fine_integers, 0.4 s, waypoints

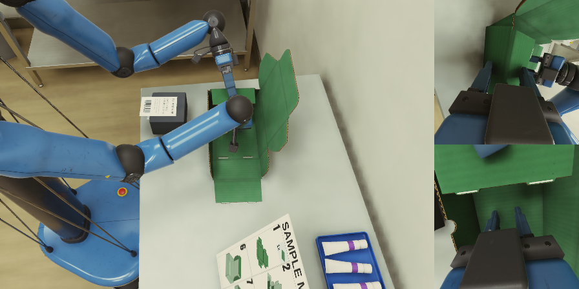R 592 57 899, 1 37 -93, 100 -1 0, 35. L 599 169 949, 20 -69 -69, -5 -71 70, 61. Base. Camera 482 -560 1827, 5 51 -86, 100 -9 0
59232,5704,89895,-20221,-20122,-3913,3500,59881,16868,94880,23504,434,2576,6061,0,0,0

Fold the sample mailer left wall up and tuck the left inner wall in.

59257,5820,88862,-20195,-20085,-3907,3502,60103,16454,93838,25136,-7,2265,5583,-4,-5,-1
